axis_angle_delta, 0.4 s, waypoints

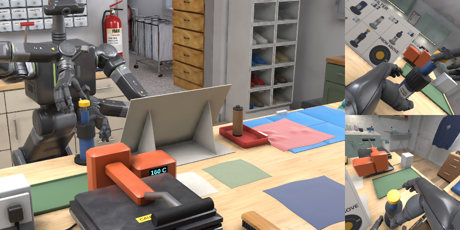R 473 -157 1057, 43 25 -87, 51 -86 0, 94, tips 15 -8 124, 21 101 126, 4 102 126, -12 101 122, -28 101 104. L 460 -110 935, 51 -81 -29, -85 -52 -1, 81, tips 15 1 124, 21 -96 125, 5 -94 125, -12 -98 122, -28 -104 102. Base. Camera 1957 -902 1539, -74 59 -31, 62 78 0

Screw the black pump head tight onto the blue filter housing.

right position: -1.3 -0.8 10.1; rotation: 0.11 0.08 0.99 0.7; gripper: 9.4; thumb: 0.0 0.0 0.0; index: 0.0 0.0 0.0; middle: 0.0 0.0 0.0; ring: 0.0 0.0 0.0; little: 0.0 0.0 0.0
left position: -6.4 5.1 4.0; rotation: -0.51 0.68 -0.52 0.1; thumb: 0.0 0.0 0.0; index: 0.0 0.1 0.0; middle: -0.1 -0.1 0.0; ring: 0.0 0.2 0.0; little: 0.0 0.3 0.1
